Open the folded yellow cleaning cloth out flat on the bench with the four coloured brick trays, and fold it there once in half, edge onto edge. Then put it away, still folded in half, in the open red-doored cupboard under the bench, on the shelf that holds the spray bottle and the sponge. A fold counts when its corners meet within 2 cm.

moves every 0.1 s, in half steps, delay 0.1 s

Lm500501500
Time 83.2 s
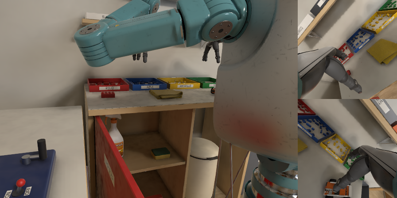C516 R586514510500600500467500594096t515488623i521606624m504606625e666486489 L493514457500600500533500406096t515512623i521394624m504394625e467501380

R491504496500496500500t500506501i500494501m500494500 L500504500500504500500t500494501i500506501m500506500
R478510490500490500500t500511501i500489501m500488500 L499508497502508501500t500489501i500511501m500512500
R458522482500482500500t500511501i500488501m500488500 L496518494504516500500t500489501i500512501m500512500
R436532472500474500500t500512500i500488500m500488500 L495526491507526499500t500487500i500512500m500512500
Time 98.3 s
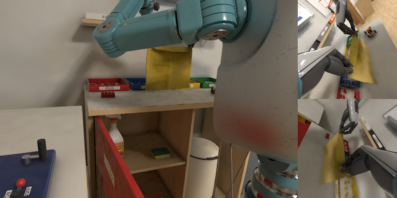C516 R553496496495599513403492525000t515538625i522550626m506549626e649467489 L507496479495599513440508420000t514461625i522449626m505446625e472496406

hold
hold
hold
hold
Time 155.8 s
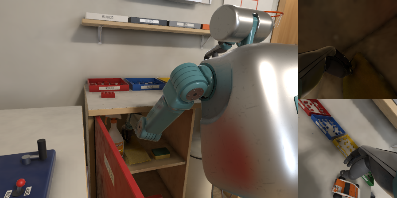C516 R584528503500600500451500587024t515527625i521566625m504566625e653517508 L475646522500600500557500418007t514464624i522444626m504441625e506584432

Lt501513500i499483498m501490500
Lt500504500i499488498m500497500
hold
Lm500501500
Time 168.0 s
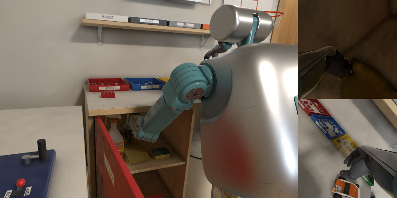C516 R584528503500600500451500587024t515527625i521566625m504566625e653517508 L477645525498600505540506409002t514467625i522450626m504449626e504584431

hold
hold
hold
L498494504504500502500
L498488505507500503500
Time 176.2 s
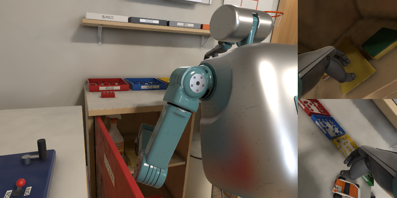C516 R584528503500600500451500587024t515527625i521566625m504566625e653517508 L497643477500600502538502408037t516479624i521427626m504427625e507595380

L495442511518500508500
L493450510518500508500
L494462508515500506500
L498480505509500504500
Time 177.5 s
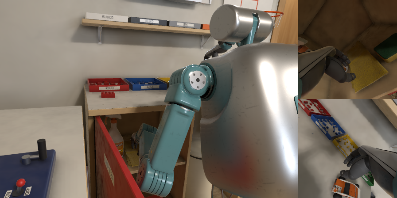C516 R584528503500600500451500587024t515527625i521566625m504566625e653517508 L491634471490598520544522413037t515479624i521427626m504427625e511593367

L482534472507490503500
L489526484503492503500
L494514493
hold
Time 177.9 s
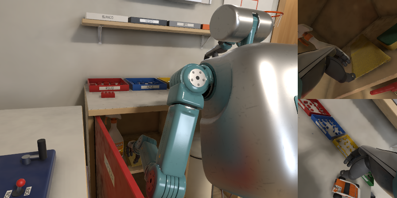C516 R584528503500600500451500587024t515527625i521566625m504566625e653517508 L487641464486596524550527418037t515479624i521427626m504427625e518593361

hold
hold
L499506502
L499512502
L499518502
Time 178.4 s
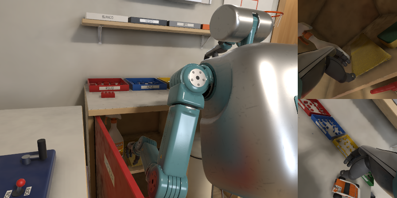C516 R584528503500600500451500587024t515527625i521566625m504566625e653517508 L487642464485596523550527418037t515479624i521427626m504427625e519593362

L499522502
L499518502
L497510501
L493504501
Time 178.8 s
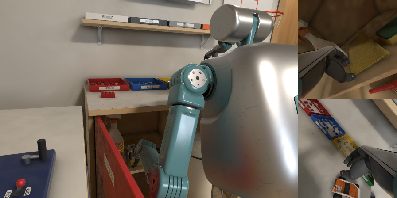C516 R584528503500600500451500587024t515527625i521566625m504566625e653517508 L487646464486596523550527418037t515479624i521427626m504427625e520594363

L491502500
L488500501
L488500501
L488500503
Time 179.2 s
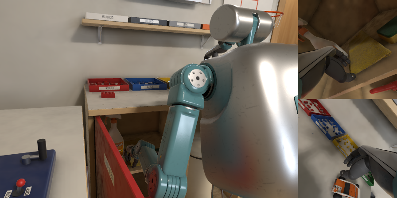C516 R584528503500600500451500587024t515527625i521566625m504566625e653517508 L485646465485596523550527418037t515479624i521427626m504427625e518593363

L488500503
L490500502
L494500499
hold
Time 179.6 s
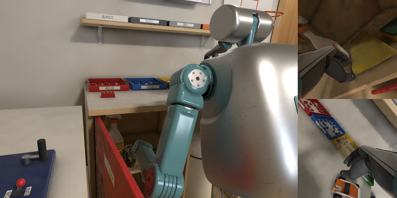C516 R584528503500600500451500587024t515527625i521566625m504566625e653517508 L483646465485596523550527418037t515479624i521427626m504427625e516593364

hold
L500500500
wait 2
L500494500
L503484503
L509472510
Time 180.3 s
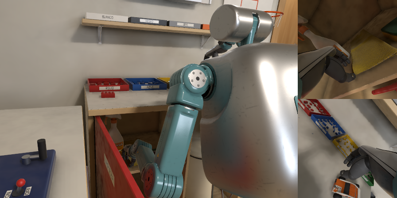C516 R584528503500600500451500587024t515527625i521566625m504566625e653517508 L482646465486596523550527418037t515479624i521427626m504427625e516593364

L516462522498502499500
L527458542497504497500
L534460561495504496500
L530466576492504494500
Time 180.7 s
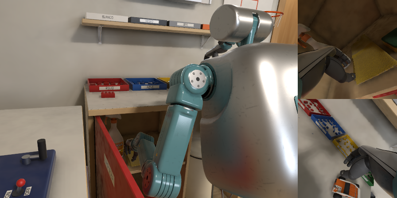C516 R584528503500600500451500587024t515527625i521566625m504566625e653517508 L486639470487597523549526417037t515479624i521427626m504427625e515594367

L515474585491502496500
L495484592489502495500e472508604
L481490594490502493500e465498609
L468494589492500494500
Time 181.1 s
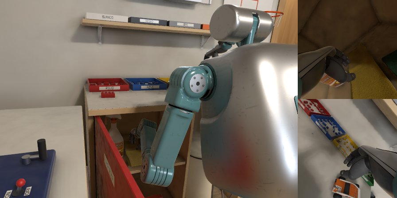C516 R584528503500600500451500587024t515527625i521566625m504566625e653517508 L489633488490598516549519415037t515479624i521427626m504427625e512598387

L460496581492500494500
L455498572492500494500
L456502561493500497500
L466502544495500498500
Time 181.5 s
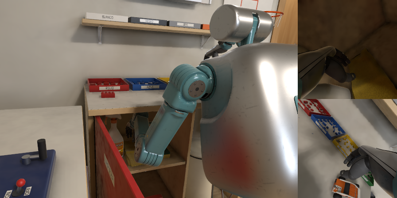C516 R584528503500600500451500587024t515527625i521566625m504566625e653517508 L482633505495599509549510414037t515479624i521427626m504427625e506594408

L477500527
L488500512
L496500505500500500500
hold
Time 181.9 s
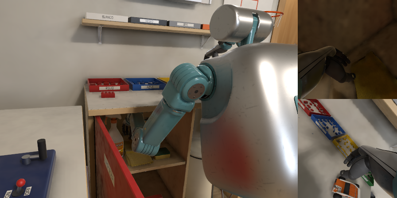C516 R584528503500600500451500587024t515527625i521566625m504566625e653517508 L476633512496600506549507413037t515479624i521427626m504427625e503591416

L500500500
L500502500t500503500i500497500m500497500
L496510505498500499500t500505500i500495500m500495500
L490520513495500496500
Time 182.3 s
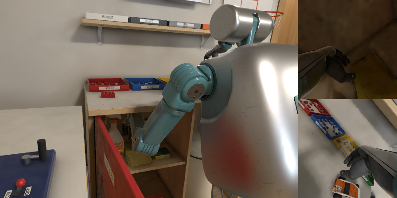C516 R584528503500600500451500587024t515527625i521566625m504566625e653517508 L476633512496600506549507413037t515479624i521427626m504427625e503591417

L484532521493500495500
L482540525491500496500
L486536522491500496500
L489524515493500497500
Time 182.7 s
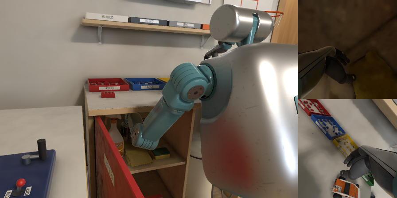C516 R584528503500600500451500587024t515527625i521566625m504566625e653517508 L474640516499600501549501413046t515484624i521423626m504423625e503587424

L492512508
hold
hold
hold
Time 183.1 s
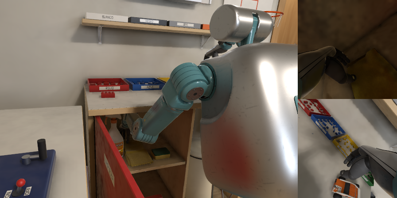C516 R584528503500600500451500587024t515527625i521566625m504566625e653517508 L472643518501600497549497413046t515484624i521423626m504422625e502585428

L500504500
L500508500
L500512500
L500514500
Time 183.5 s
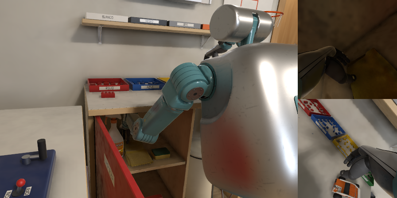C516 R584528503500600500451500587024t515527625i521566625m504566625e653517508 L472644518501600498549498413046t515484624i521423626m504422625e502585429

L500512500
L500508500
L500504500
hold
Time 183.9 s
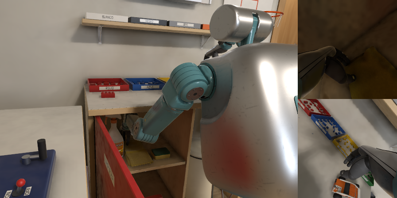C516 R584528503500600500451500587024t515527625i521566625m504566625e653517508 L472646518501600498549498413046t515484624i521423626m504422625e503585429

hold
L501500498t500494500i500506500m500506500
L502500495t500488500i500512500m500511500
L503500493t501496500i500502500m500501500
L502502495t501485497i500509498m500504499
L502502495t503474492i499516495m500508497
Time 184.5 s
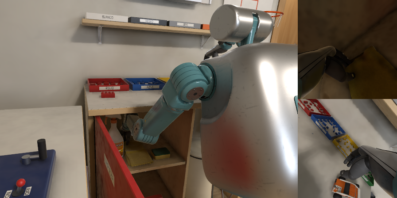C516 R584528503500600500451500587024t515527625i521566625m504566625e653517508 L473646517501600498549498413030t515476624i521431626m504430625e503585428

L502500495t503468489i499522493m500513496
L502500495t502477491
L504500495t501488496i500510497m500506499
L504500495t501493498i500508498m500502501
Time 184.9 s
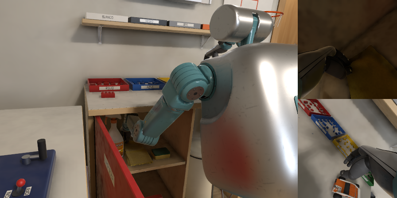C516 R584528503500600500451500587024t515527625i521566625m504566625e653517508 L473647516501600498549498413003t517457620i521440623m504439622e503586427

Lt500497500i500506499m500500501
Lt500500501i500505499m500500501
Lt499502502i500503500m500500501
Lt499504502i500502500
Lm500500501
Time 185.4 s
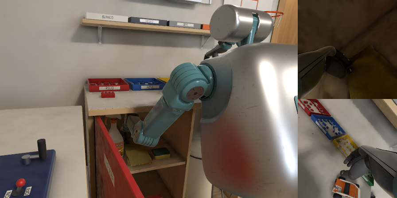C516 R584528503500600500451500587024t515527625i521566625m504566625e653517508 L474647515501600498549498413006t516460622i521441624m504439624e503587426

Lt500503501
Lt500503501i500500501
Li500499501
Lt500495498i500504499m500502499
L500502500t502483494i499512496m500506498
Lt503473488i499518492m501510496
Lt503475488i499517492
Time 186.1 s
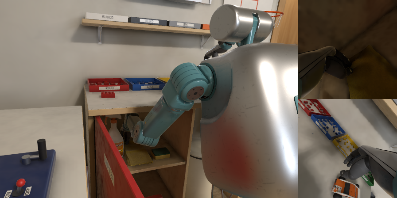C516 R584528503500600500451500587024t515527625i521566625m504566625e653517508 L474647515501600498549498413004t516461622i521443624m504441624e503587426

Li499518492m500507497
Lt503475488m500507497
hold
Lm501508497
Lt503475488i499519492
Lm500508497
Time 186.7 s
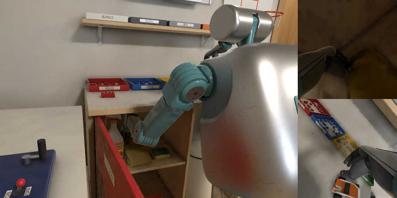C516 R584528503500600500451500587024t515527625i521566625m504566625e653517508 L474647515501600498549498413001t516459622i521443625m504443624e503587426

hold
Lt503474487m500509496
hold
Li492514494
L500492500
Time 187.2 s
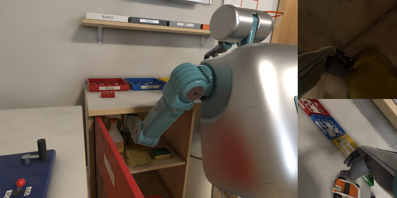C516 R584528503500600500451500587024t515527625i521566625m504566625e653517508 L474647515501600498549498413000t516458622i528448623m504444624e503587426

L502484501502500501500t503474487
L503474499505500502500i496517492
L504464500507502503500m500509496
L505456502511504505500
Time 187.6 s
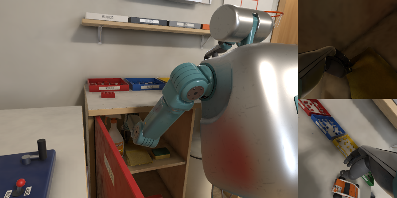C516 R584528503500600500451500587024t515527625i521566625m504566625e653517508 L474643515500600500549500413000t513458622i521446625m504444624e503587424

L507452503514504508500i503519491
L505458502512504507500m502511495
L505470502509502504500
L504486502505502502500
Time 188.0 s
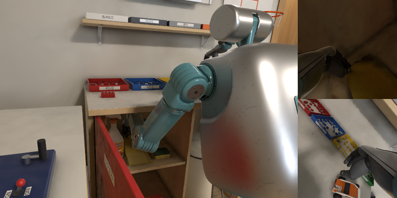C516 R584528503500600500451500587024t515527625i521566625m504566625e653517508 L475634516495600508547510412000t510458622i517445625m503442625e503589420

hold
hold
hold
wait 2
L500506504502500501500
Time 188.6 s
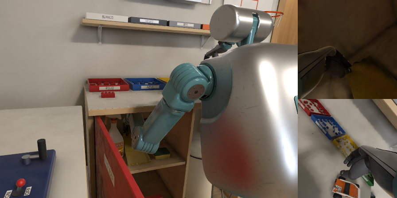C516 R584528503500600500451500587024t515527625i521566625m504566625e653517508 L475632516494599511546512412000t510458622i518445625m504442625e503590418

L499514506504502502500
L500524511505502502500
L501532513505502502500
L499534513505504502500
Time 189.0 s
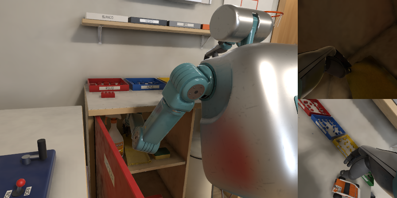C516 R584528503500600500451500587024t515527625i521566625m504566625e653517508 L475635518493599513545515412000t510458622i518445625m504442625e504590419

L496534509505504502500
L496532509505504502500
L497530507505504502500
L496524505
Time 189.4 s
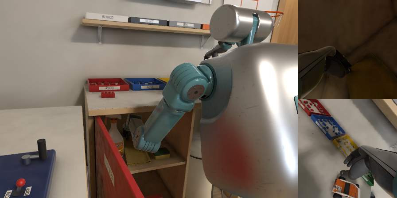C516 R584528503500600500451500587024t515527625i521566625m504566625e653517508 L475642521492598517542519411000t510458622i518445625m504442625e505590421

L497516503502502501500
L499508502
L500504500502500501500
hold
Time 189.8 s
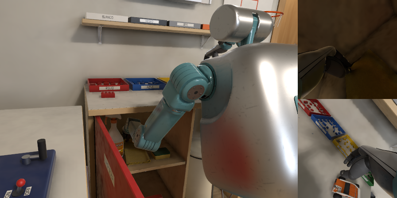C516 R584528503500600500451500587024t515527625i521566625m504566625e653517508 L474646521492598519541520411000t510458622i518445625m504442625e505589422

hold
L499498502
L498498504t507484493i502511495m500505497
L498498505t505505500i502495499m500494499
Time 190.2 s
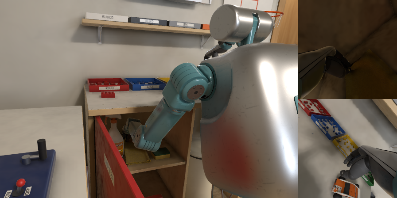C516 R584528503500600500451500587024t515527625i521566625m504566625e653517508 L474646522491598519541521411000t510458622i518445625m504442625e505589422

L498498505t504519502i503484500m500487500
L498498505t504522503i501482501m500486501
L498500505t502520502i501485501m500489501
L498500505t501508501i500494501m500496501
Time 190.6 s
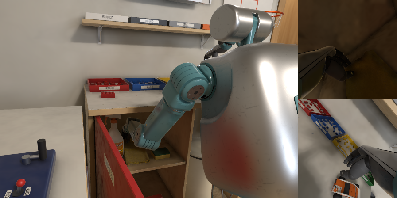C516 R584528503500600500451500587024t515527625i521566625m504566625e653517508 L473646523491598520541521411030t515474624i521430625m504430625e505589423

L498498505t500503500i500499500m500499500
L498498505i500501500
L498498505
L496496509i500501500
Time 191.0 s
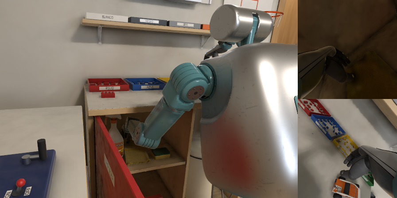C516 R584528503500600500451500587024t515527625i521566625m504566625e653517508 L473645524492598519541521411038t515480624i521427625m504427625e504588424

L494492513t500499500
L494484515
L493476510
L499468497498498499500
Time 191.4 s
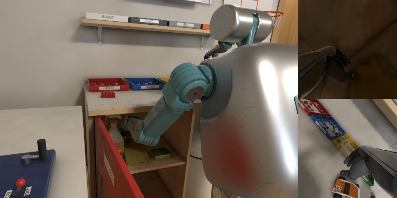C516 R584528503500600500451500587024t515527625i521566625m504566625e653517508 L472643527491598519541521411037t515479624i521428625m504427625e504586427

L505464485495496498500
L511466470491492496500
L515470461489490495500
L514478463489490495500
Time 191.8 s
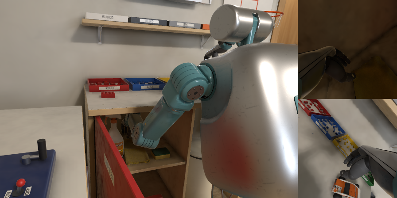C516 R584528503500600500451500587024t515527625i521566625m504566625e653517508 L473635522493599515545516412036t515479624i521428625m504427625e503588424

L510484472491492496500e495506482
L505490485e493500490
hold
hold
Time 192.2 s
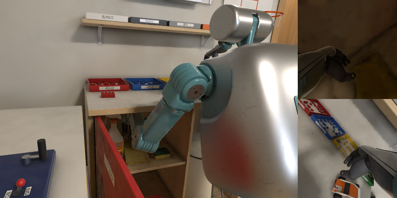C516 R584528503500600500451500587024t515527625i521566625m504566625e653517508 L475632517494599510549511414036t515479624i521428625m504427625e503589420

hold
L508500491
L518498479502502501500
L529494463504504502500
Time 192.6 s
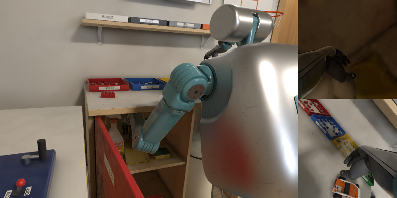C516 R584528503500600500451500587024t515527625i521566625m504566625e653517508 L476632515494599509549511413036t515479624i521428625m504427625e503590419

L540492448505506502500
L545494437505508502500
L545496432505508502500
L540496428505508502500
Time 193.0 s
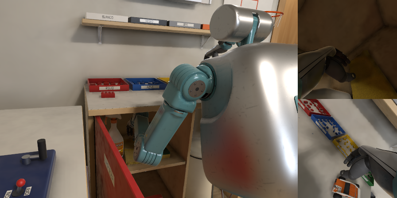C516 R584528503500600500451500587024t515527625i521566625m504566625e654517508 L485631504493599514544516412036t515479624i521428625m504427625e505594406

L537498426504506502500
L531500429504506502500
L529500434504506502500
L522500449502506501500
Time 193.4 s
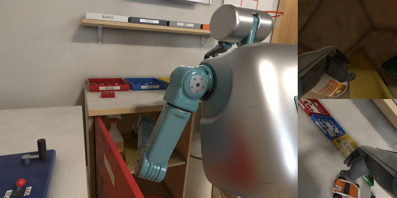C516 R584528503500600500451500587024t515527625i521566625m504566625e654517508 L492630488492598518540520410036t515479624i521428625m504427625e508596388

L514500467502504501500
L507500484
hold
hold
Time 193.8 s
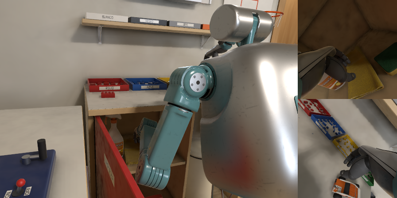C516 R584528503500600500451500587024t515527625i521566625m504566625e654517508 L495630482492598520537521410036t515479624i521428625m504427625e509596378

hold
L503500488
L509500474504500502500
L519500452505502502500
L524500434507502503500
